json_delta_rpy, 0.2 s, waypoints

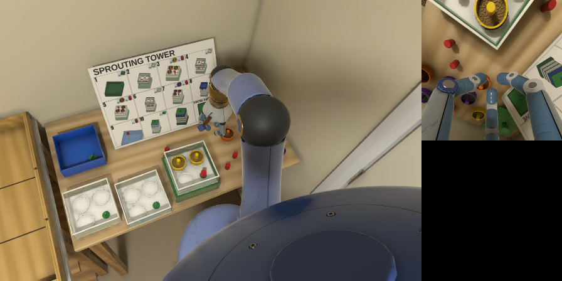R 461 -79 116, 0 1 -100, 100 5 0, 20, tips 0 -18 147, 15 9 147, -15 9 147. Base. Camera -35 242 1047, 42 -27 -86, -41 -91 9

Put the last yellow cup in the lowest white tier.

{"arm": {"position": {"x": 23.8, "y": -60.3, "z": -12.2}, "rotation": {"roll": -0.4, "pitch": -0.2, "yaw": 8.0}, "index": {"index_x": -0.4, "index_y": -0.2, "index_z": 0.0}, "middle": {"middle_x": -0.1, "middle_y": 0.0, "middle_z": 0.0}}, "base": {"forward": 0.0, "left": -0.1, "turn_left": 0.0}}
